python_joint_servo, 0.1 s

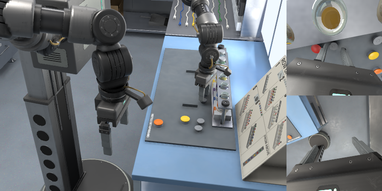R joints -18 125 19 117 -71 27 133, 394 -487 319, 0 0 -100, 0 -100 0, 110. L joints 89 14 -115 84 -65 2 -37, 551 139 48, 0 0 -100, -29 -96 0, 42. Torso joints 811. Base. Camera 651 -1112 915, -23 78 -58, 96 28 0
right.servo_j([-0.317, 2.174, 0.325, 2.049, -1.240, 0.476, 2.325])
right.gripper.move(0.110)
left.servo_j([1.561, 0.248, -2.000, 1.462, -1.135, 0.033, -0.641])
left.gripper.move(0.042)
torso.move(0.811)
base.move(0.000, 0.000, 0.000)

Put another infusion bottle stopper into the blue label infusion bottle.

left.servo_j([1.541, 0.244, -2.009, 1.438, -1.121, 0.026, -0.658])
